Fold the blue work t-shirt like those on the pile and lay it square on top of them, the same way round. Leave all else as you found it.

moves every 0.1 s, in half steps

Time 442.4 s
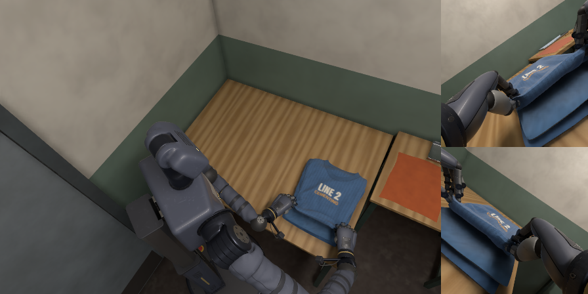C556 R573841352509580560522440577000t525538624i522555627m505547625r487547622l473548609e523765266 L529842383550580534440560447002t512463624i521448626m504445629r488453621l473451609e433799408

L498502499
hold
hold
hold
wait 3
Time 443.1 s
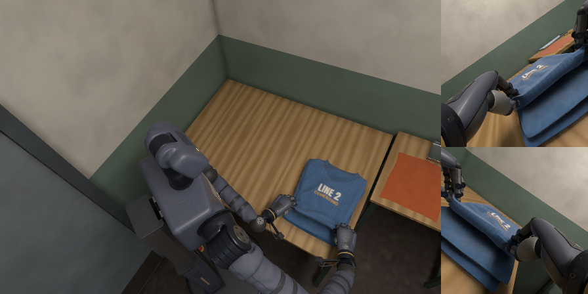C556 R573842352509580560522440577000t525538624i522555627m505547625r487547622l473548609e523765266 L529842383550580534440560447002t512463624i521448626m504445629r488453621l473451609e433799409

R497502497 L497504497
R497506495 L494506493e507498503
R496508491502500500500 L493508487500502498500e511498504
R495510489 L493510487501502498500e511498502
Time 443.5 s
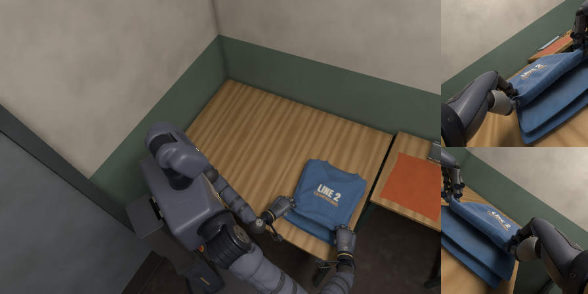C556 R572843351509579560522439576000t525538624i522555627m505547625r487547622l473548609e523765266 L528843381551579533440561448002t512463624i521448626m504445629r488453621l473451609e435798409

R492512485 L490512486e505500495
R492512485502500500500 L490512482502502500500
R492512483 L487512480
R492514483502502500500 L487512480500502498500
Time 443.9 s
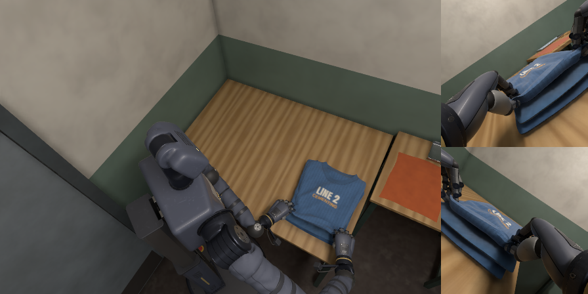C556 R571845348509579561522438576000t525538624i522555627m505547625r487547622l473548609e521767266 L526846378552578534440562449002t512463624i521448626m504445629r488453621l473451609e435799407

R492514485 L490512482500504498500
R493512487502502500500 L490512482
R493510487 L490512484502502500500
R493510489500502500500 L493510487
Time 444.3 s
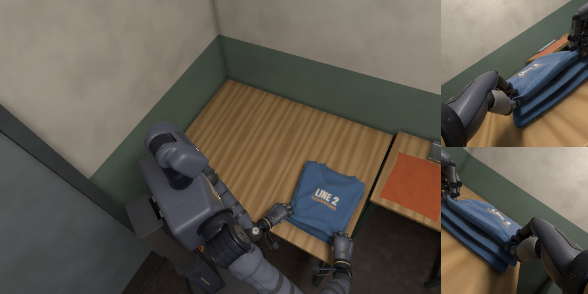C556 R569847346510577563522437574000t525537624i522555627m505548625r487547622l473548609e520768265 L524847375554577534441563450002t512463624i521448626m504445629r488453621l473451609e434799404

L494508491
L497508495
hold
hold
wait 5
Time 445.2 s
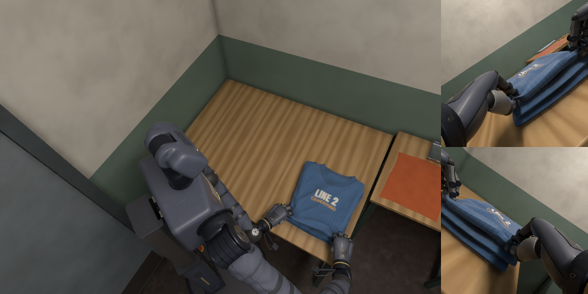C556 R569847345511577563523437574000t525537624i522555627m505548625r487547622l473548609e519768265 L524847374554577534441564451002t512463624i521448626m504444629r488453621l473451609e434799404

R499502496t498542476 L498502499
R497498497t496534482i497475488m500494495r500504500l499504500 L498498499t507464482i498521490m501516491r499496501l499496501
R497498497t493512494i499493496m499507499r500512501l497512501 L497498497t504487495i499503497m500502495r499489501l498488501
R499498496t491492499i499511499m499516500r500521502l499517501e506492499 Lt503508500i500488500m500488498r500485501l499482501
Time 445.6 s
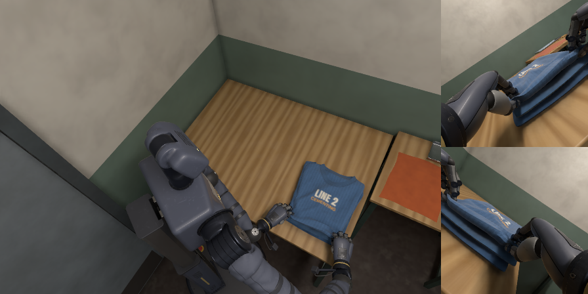C556 R569847344511578562523437574003t523537624i521558627m504553624r487555622l471556610e519768264 L524847374554577534440563451005t513462624i521444626m503442628r487446622l471443610e434799404

R499496496t491487500i499512498m500514500r500514500l500517500 L498498499t503513500i500487499m501489497r500482501l501484500
R500494498t492486501i500512498m500516501r501508499 L500496500t502515501i500486499m501489498r501489499
R498494500t497492501i500506499m500508501r500504499l501506499 L500496500t501509500i500492499m501495499r500494499l501495499
Rt499497500i500501500m500503500 L500496500t500507501i500498500m500499500
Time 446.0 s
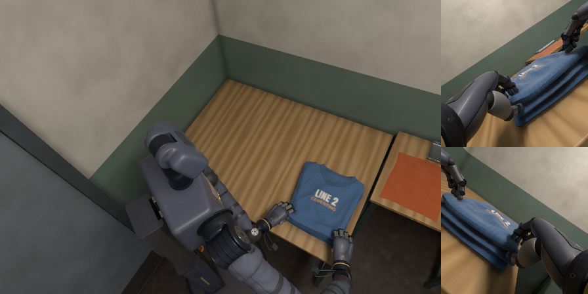C556 R569846344511578562523437574031t514524624i521570625m504570625r487568622l472570609e520766263 L524846373554577534440563451029t516474624i521430625m504430625r487432622l473430609e434799404

R498496500t501500500m500499500 Lr500499500
R498496499t501501500 L498498499i500502500
R497496495t501504500r500496500l500496500 L495498495
R493498489t501509499i500498500m500499500 L492498492
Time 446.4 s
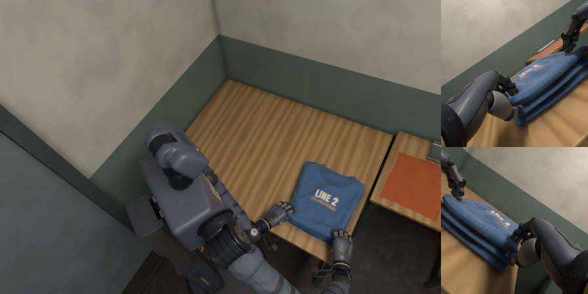C556 R568845343511578562523437574027t515527624i521569625m504569625r487567622l472569609e520766262 L523845373554577534440563450031t515477625i521432625m504431625r487431622l473429609e433799404

R490496484t501513497i500496499m500497499 L490496486t500501500
R487494480t500497500i500499500m500499500r500503500l500503500 L485494481t500498500
R488492476i500501500m500501500 L482490477t500497500
R488488474t499489502i500505501m500505501r500506500l500506500 L480488478t500500499i500497500m500497500r500497500l500497500
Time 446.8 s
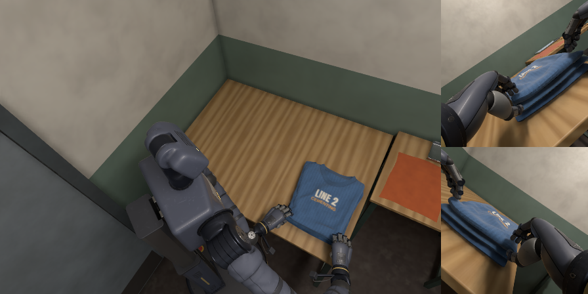C556 R566844338511578562523437574026t515527624i521568625m504568625r487568622l472571609e518763259 L520844368554577534440563451030t515476625i521432625m504431625r487431622l473429609e432799402

R489482478498500500500m500504500 L482482484499500502500t500501500
R494476483495500503500t500495500i500504500m500504500r500504500l500504500 L483476490495502505500t500503500i500496500m500496500r500496500l500496500
R497472486493500504500t500496500i500504500m500503500r500504500l500503500 L484472494495502505500t500504500i500497500m500497500r500496500l500496500
R497474488492500502500 L486474495495502505500t500503500e495502514
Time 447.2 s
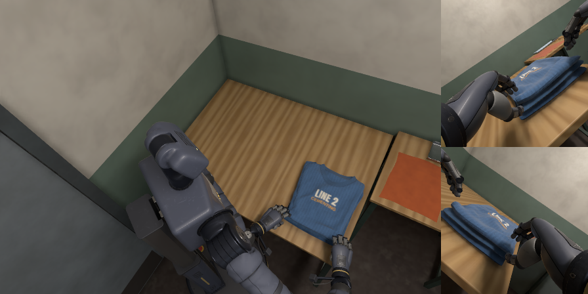C556 R564839335510580559524441577037t515521624i521573625m504573625r487574622l472576609e518757253 L516839366551580531438560449038t515479624i521427625m504427625r487426622l473424609e429800403

R498484492 L491484498l500499500
Rm500501500 Li500499500
L500500500
hold
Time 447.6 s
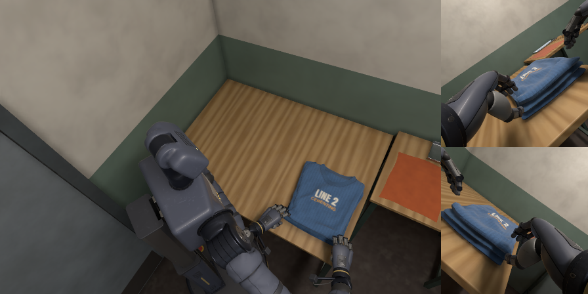C556 R564837334510581558524442578039t515520624i521574625m504574625r487575622l472576609e518755252 L515838366551581530437559449039t515480624i521426625m504426625r487425622l472423609e429800404

R500498500t500497500i500503500m500503500r500503500l500503500 L500498500t500503500i500497500m500497500r500497500l500497500
R501486498496500501500 L496488501499500502500
R501474496494500501500t500496500i500503500m500503500r500503500l500504500 L492476502495500505500t500504500i500497500m500496500r500497500l500496500
R501468496493500504500t500496500i500503500m500503500r500503500l500504500 L491472504494502508500t500503500i500497500m500496500r500497500l500497500
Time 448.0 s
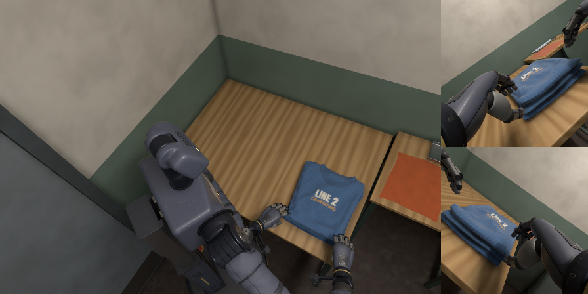C556 R564834333509583556525444579046t515516624i521577625m504577625r487578622l472580609e518752250 L514834366549583528435556448046t515484624i521423625m504422625r487422622l472420609e428800405

R501468498489502505500t500496500i500503500m500503500r500503500 L493470506494502508500t500503500i500497500r500497500l500497500
R504468499488502503500t500496500i500504500m500504500r500504500l500504500 L496470507494502508500t500504500i500496500m500496500r500496500l500496500
R504468499488502503500 L496470507494502510500
R506468499488502503500t500495500i500505500m500505500r500505500l501503500 L496470507494502510500t500505500i500495500m500495500r500495500l501498500
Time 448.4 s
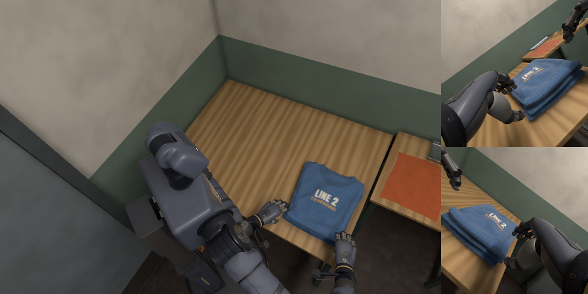C556 R565828333508587549527451583054t514512624i521581625m504581625r487582622l472584609e519745247 L513829367544586524431550447054t515487624i521419625m504418625r487418622l472416609e427801408

R506466499488502503500t501497500i500503500m500503500l501503500 L496470507494500508500i500497500m500497500r500497500l500497500
R504466499489502505500t501495500i500505500m500505500r500505500l500505500 L494470508494500508500t500505500i500495500m500495500r500495500l500495500
R506466501489502505500i500503500l500503500 L494470510494502510500m500497500e505498511
R506466501488502503500t500494500i500505500m500505500r500505500l500504499 L496470509494502510500t500505500i500495500m500495500r500495500
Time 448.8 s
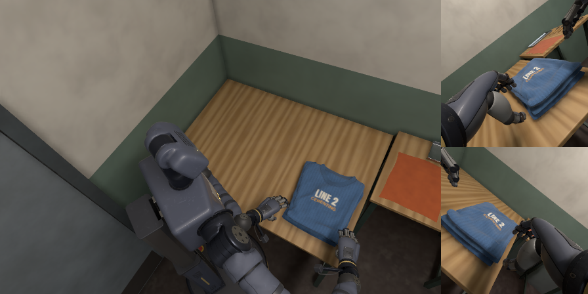C556 R566820332506591540530460587065t515507624i521587626m504587625r487588622l472590609e519737245 L512822368538591519427542445065t515493624i521413625m504413625r487412622l472410609e426800410

R507464503488502503500t500496500r500503500 L496470511494502510500l500498499
R507464503488500503500t500495500i500505500m500505500r501505499l500504498 L496470509494502508500t500506500i500495500m500495500r500495500l500495498
R505464503489500505500 L496470511494502508500
R507464503489502505500t500495500i500505500m500505500r500505500l500505498 L496470511494500510500t500505500i500495500m500495500r500495500l499493497
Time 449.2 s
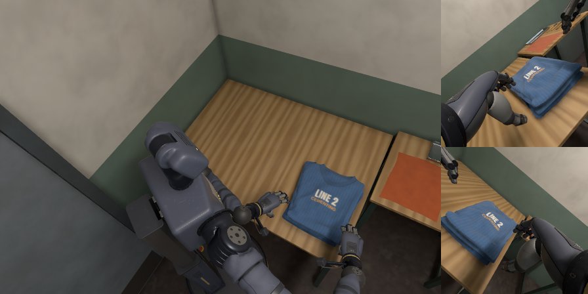C556 R568813332504595532531468590075t515502624i521592626m504592625r488593621l473591608e520731244 L511816370532594514424534444077t515499625i521408625m504408625r487407622l473407608e427800411

R508464506488502503500 L499468513494500510500t500504500i500496500m500496500r500496500
R510464506488502503500t500495500i500505500m500505500r500505500l499507497 L499468513494502508500t500505500i500495500m500495500r500495500l500494498
R510462506489502505500t500496500 L499470513494502508500t501504500i500496500m500496500r500496500l500494497e513496509
R508462508489502505500t500495500i500505500m500505500r500505500l500504498 L497470515494502510500t501504500i500495500m500495500r500495500l500494497
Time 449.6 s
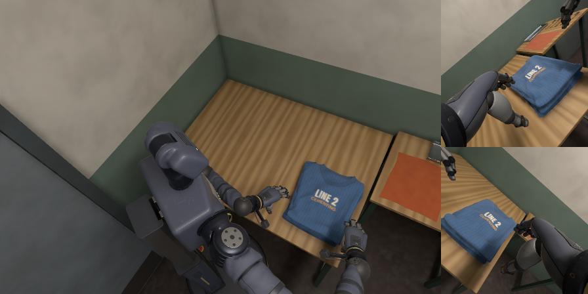C556 R570805333502597524533477591087t515495624i521598626m504598626r488598622l472598606e521726244 L510809373526596509422527444089t515505624i521401625m504402626r487401622l473402605e429800412

R511462510488502503500t500496500m500504500r500504500 L500470516492502510500t500504500i500496500m500495500r500495500l499496498
R513462511488502503500t500496500i500504500m500505500r500505500l500504498 L500470518492502508500t500504500i500496500m500495500r500495500l500497499
R513460513488502503500t500497499i500503499m500504499r500504500 L500468518494502508500t500504499i500497499m500496500r500496500l500497499
R513460513489504505500t500496499i500504499m500505500r500505500l499504498 L502468518494502510500t500504499i500497499m500496500r500496499l500497498
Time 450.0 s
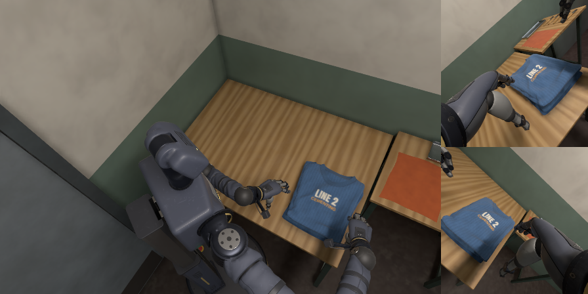C556 R572797335500599516535485593096t515490624i521601626m504603625r487605622l472602603e522723245 L510802376520598503419518444096t515510624i521398625m503396626r487395622l472397603e431799413

R513464513489504505500r500503500 L502470518494500510500l500498499
R508478508 L501482512
R503490503
hold
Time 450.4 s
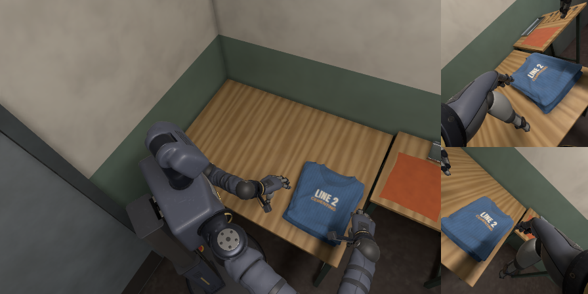C556 R574793337499599512536490593096t515488623i521605625m504606626r487607622l471605602e524723247 L510799379517599501419514443096t515512623i521394624m503394626r487393621l472396602e433799412

hold
L500500500
hold
hold
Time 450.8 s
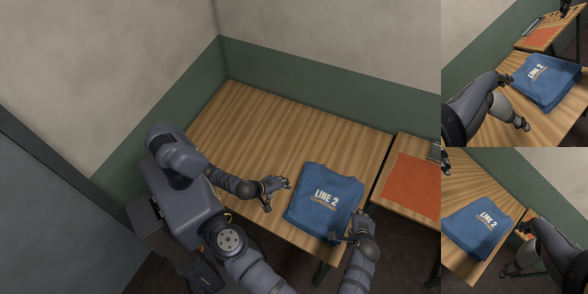C556 R574793337499599512536489593096t515488623i521605625m504606626r487607622l471605602e524722247 L510799378517599501419514443096t515512623i521394624m503394626r487393621l472396602e433798412

hold
hold
hold
hold
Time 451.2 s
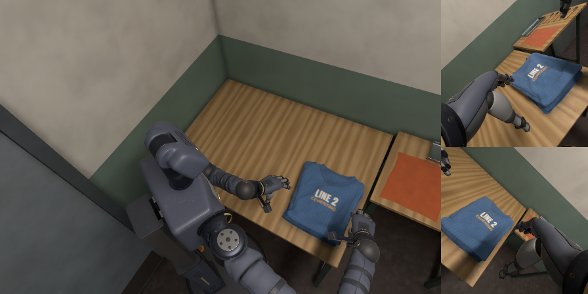C556 R574793337499599512536489593096t515488623i521605625m504606626r487607622l471605602e524722247 L510799378517599501419514443096t515512623i521394624m503394626r487393621l472396602e433798412

hold
hold
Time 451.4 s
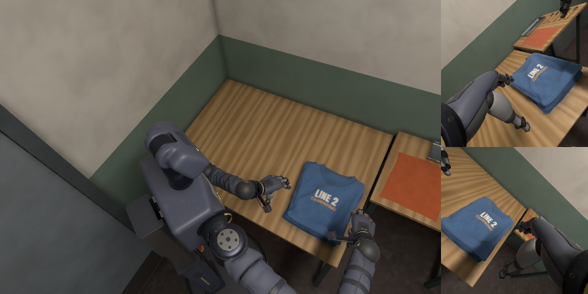C556 R574793337499599512536489593096t515488623i521605625m504606626r487607622l471605602e524722247 L510799378517599501419514443096t515512623i521394624m503394626r487393621l472396602e433798412

R500500500
done
